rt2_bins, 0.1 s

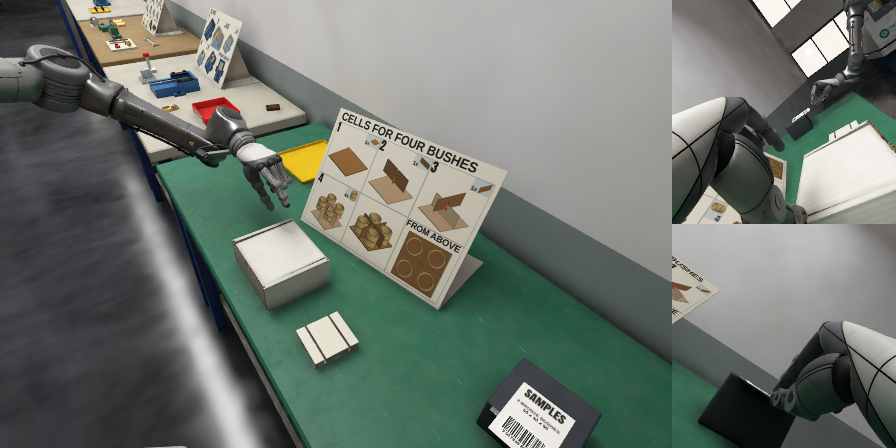R 497 -570 82, 86 -10 -50, 50 -5 87, 0, tips 18 48 134, 19 59 136, 7 49 67, -11 47 60. L 637 16 133, -5 -57 -82, 7 82 -57, 44, tips 12 -9 134, 16 -92 135, 7 -47 81, -11 -43 71. Base. Camera 225 -533 624, 58 52 -63, 67 -74 0

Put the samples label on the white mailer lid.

0 130 128 127 128 128 128 255 127 123 130 127 133 130 128 128 130 128 127 130 128 128 128 128 128 128 153 129 126 128 128 130 128 128 128 128 128 128 128 128 128 128
